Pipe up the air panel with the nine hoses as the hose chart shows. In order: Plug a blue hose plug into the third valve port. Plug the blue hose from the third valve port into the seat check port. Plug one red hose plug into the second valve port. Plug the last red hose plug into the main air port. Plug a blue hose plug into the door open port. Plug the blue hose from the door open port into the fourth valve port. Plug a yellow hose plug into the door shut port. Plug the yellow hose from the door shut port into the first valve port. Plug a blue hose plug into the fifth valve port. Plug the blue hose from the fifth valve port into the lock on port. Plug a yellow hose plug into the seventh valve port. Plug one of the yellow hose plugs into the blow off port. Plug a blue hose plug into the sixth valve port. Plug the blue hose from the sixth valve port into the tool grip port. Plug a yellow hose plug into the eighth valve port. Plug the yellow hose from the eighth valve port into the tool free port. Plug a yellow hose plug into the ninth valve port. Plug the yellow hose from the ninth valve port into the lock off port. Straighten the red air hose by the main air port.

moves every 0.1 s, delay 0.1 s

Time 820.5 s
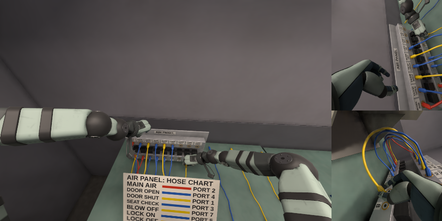C534 R534674344488595528401486504002t514529604i514551605m506538552r491537547e592581290 L473599342476588541423509437017t512481605i513440605m505464562r492466555e413526273

R486508502 L492498498500495501500
R484507504 L493499498499496500500
R484504505500500500500 L494499498499496500500
R487503505 L495499498500496500500
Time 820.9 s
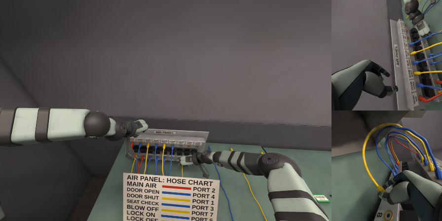C534 R528677346487595528401486503002t514529604i514551605m506538552r491537547e588584292 L470598342473588539427508432017t512481605i513440605m505464562r492466555e413526272

R490501503 L496499498
R492500502 L497499498500498500500e499503502
R496499501
hold
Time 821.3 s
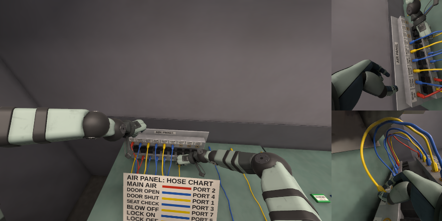C534 R524677347487595528401486503002t514529604i514551605m506538552r491537547e584586294 L468598341472588538430508429017t512481605i513440605m505464562r492466555e413525271

hold
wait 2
Rt500510497i501489496
R500498499 L500501499
hold
